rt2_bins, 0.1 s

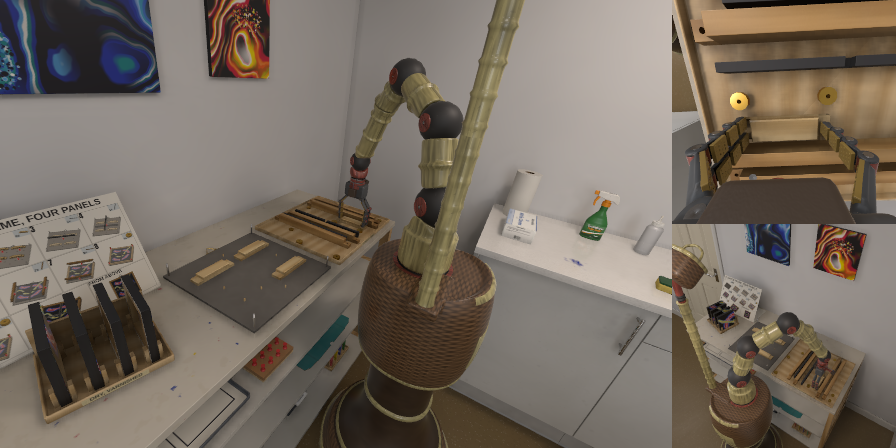R 438 -330 888, 0 0 -100, 100 -1 0, 112. Base. Camera -107 872 1515, 41 -79 -45, -86 -50 10

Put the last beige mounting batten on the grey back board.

0 128 128 128 128 128 128 80 128 128 128
